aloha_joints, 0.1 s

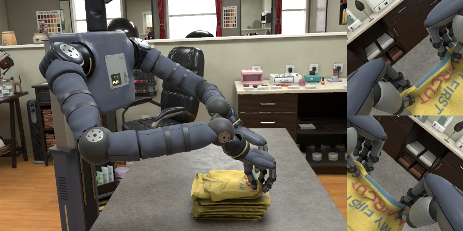R joints 47 31 -50 79 62 -51 -2, 642 -123 106, 2 19 -98, 82 55 12, 4, tips 15 32 126, 21 51 126, 4 52 126, -13 47 122, -28 49 109. L joints 57 18 -76 89 18 -71 78, 606 -11 108, 13 -14 -98, -99 -4 -12, 5, tips 16 -31 125, 22 -51 126, 4 -51 125, -13 -48 122, -28 -49 109. Torso joints 755. Base. Camera 834 -1110 543, -40 89 -23, 91 41 -4
[0.997, 0.307, -1.334, 1.557, 0.322, -1.235, 1.367, 0.05, 0.016, -0.031, 0.125, 0.022, -0.051, 0.126, 0.004, -0.051, 0.125, -0.013, -0.048, 0.122, -0.028, -0.049, 0.109, 0.827, 0.546, -0.872, 1.371, 1.084, -0.893, -0.035, 0.04, 0.015, 0.032, 0.126, 0.021, 0.051, 0.126, 0.004, 0.052, 0.126, -0.013, 0.047, 0.122, -0.028, 0.049, 0.109, 0.755, 0.000, 0.000, 0.000]

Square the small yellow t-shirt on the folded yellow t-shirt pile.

[0.988, 0.313, -1.341, 1.568, 0.285, -1.231, 1.383, 0.00, 0.017, -0.051, 0.118, 0.020, -0.039, 0.121, 0.004, -0.046, 0.123, -0.013, -0.047, 0.122, -0.028, -0.049, 0.109, 0.809, 0.552, -0.866, 1.382, 1.076, -0.862, -0.041, 0.00, 0.017, 0.056, 0.118, 0.020, 0.039, 0.121, 0.004, 0.046, 0.123, -0.012, 0.047, 0.122, -0.027, 0.049, 0.109, 0.755, 0.000, 0.000, 0.000]
